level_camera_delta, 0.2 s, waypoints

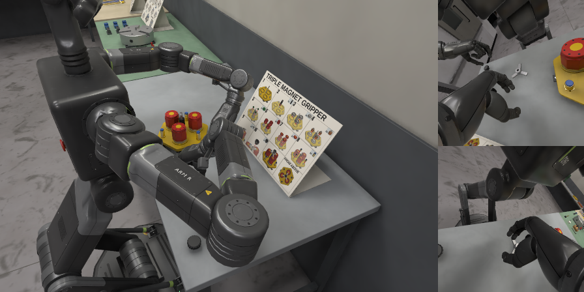R -86 647 610, -1 100 0, -92 0 39, 38, tips 14 20 124, 24 74 125, 6 73 126, -10 40 66, -22 39 59. L 4 662 828, 0 100 0, 61 0 79, 44, tips 15 -17 124, 24 -76 126, 6 -76 125, -10 -40 66, -21 -39 60. Base. Camera 1597, 0 65 76, 100 0 0

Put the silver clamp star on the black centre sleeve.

R508513446500502500499t500500500i500501499r500500500l501500500 L468510463499519500501t500500500i500500500m500500500l500500500 B500500500
